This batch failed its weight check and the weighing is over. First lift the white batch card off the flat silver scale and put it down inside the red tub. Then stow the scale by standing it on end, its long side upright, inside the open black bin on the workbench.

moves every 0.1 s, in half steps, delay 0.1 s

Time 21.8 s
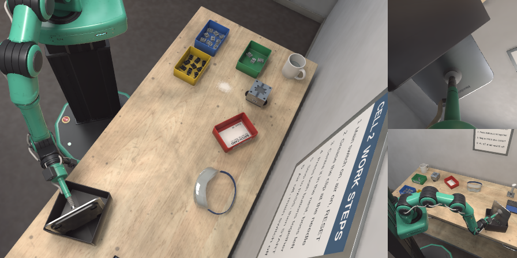C564 R437764301552504415575450543040e403686387

hold
R498498501
R497496504
R496494505
R496496505
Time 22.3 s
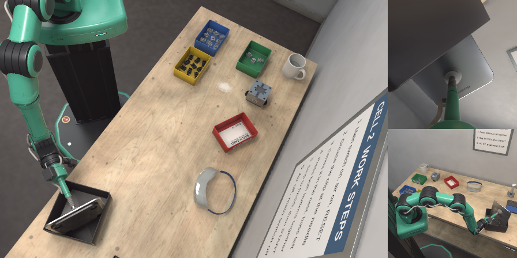C564 R437764301552504415575450543040e403686387

hold
hold
hold
R489498517
R478492535
R468472551
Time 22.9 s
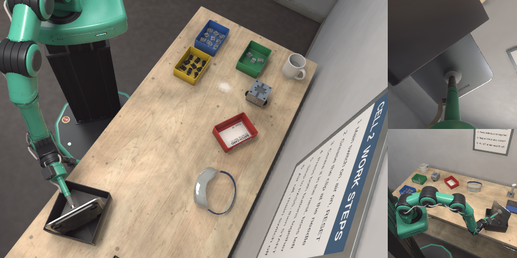C564 R435764304552505414575450543040e401684387

R465446557
R468428551
R476420540
R485432526
R491454516
